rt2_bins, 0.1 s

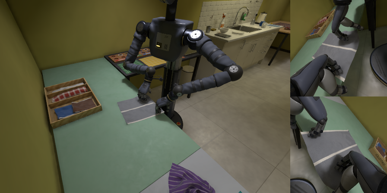R 342 25 18, -13 -2 -99, 99 9 -13, 67, tips 10 -26 116, 21 55 125, 4 56 125, -13 57 122, -28 77 110. L 377 197 19, -6 3 -100, -47 88 6, 37, tips 14 -3 124, 21 -55 125, 4 -55 125, -12 -56 122, -28 -76 109. Base. Camera 1058 568 732, -63 -48 -61, -62 78 2

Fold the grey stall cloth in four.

0 127 128 128 129 126 126 85 128 128 128 128 128 128 128 128 128 128 128 128 128 128 128 128 128 128 128 128 136 156 128 128 128 128 128 128 128 128 128 128 128 128 128 128 128 128 128 128
